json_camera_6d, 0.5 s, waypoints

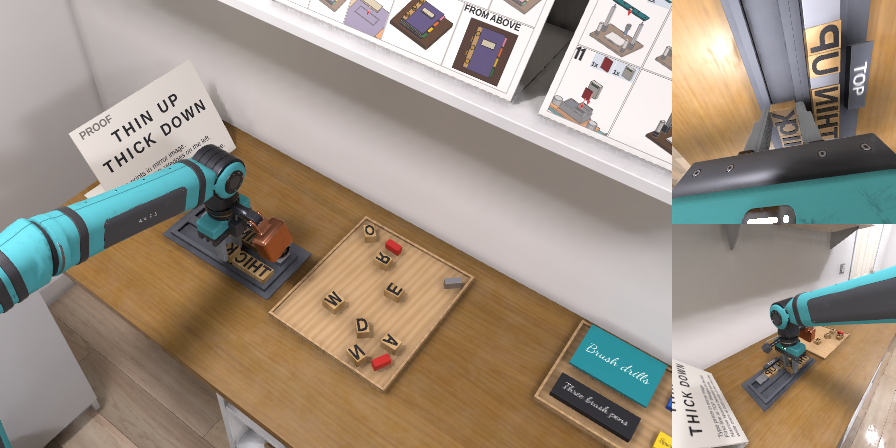R -223 52 1423, -1 66 75, 58 -61 54, 33. Base. Camera 1137, 1 -67 -75
{"arm": {"position": [-0.223, 0.052, 1.423], "rotation": [-0.815, -0.439, 0.379, 0.580, -0.606, 0.545], "gripper": 0.033}, "base": [0.000, 0.000, 0.000]}

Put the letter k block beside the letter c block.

{"arm": {"position": [-0.222, 0.055, 1.426], "rotation": [-0.815, -0.438, 0.379, 0.580, -0.605, 0.546], "gripper": 0.029}, "base": [0.000, 0.000, 0.000]}
